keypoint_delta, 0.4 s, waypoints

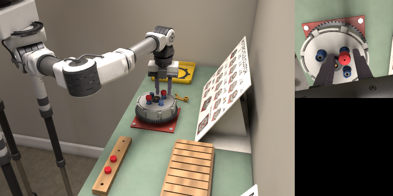R 46 571 965, 0 100 0, 99 0 -15, 34. Base. Camera 685, -2 53 85, 100 3 0

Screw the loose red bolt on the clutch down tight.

R499500500517500452484500548 B500500500
